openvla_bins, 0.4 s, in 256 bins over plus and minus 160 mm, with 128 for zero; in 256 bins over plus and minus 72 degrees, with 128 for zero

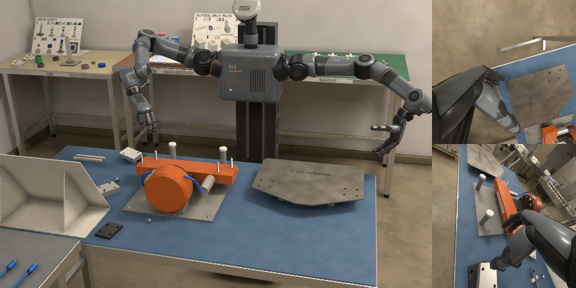R -296 -78 2173, -1 90 44, 57 36 -74, 78, tips 17 0 123, 28 94 125, 6 94 125, -13 40 66. L 617 -10 1979, -95 32 -2, -29 -86 -43, 96, tips 17 13 122, 29 -106 123, 6 -107 125, -18 -107 121. Base. Camera 990, -3 -91 -41

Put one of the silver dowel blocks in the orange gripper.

105 133 135 133 156 132 207 128 128 128 128 128 128 128 128 128 128 128 128 128 128 128 128 128 128 255 128 128 128 128 128 128 128 128 128 128 128 128 128 128 128
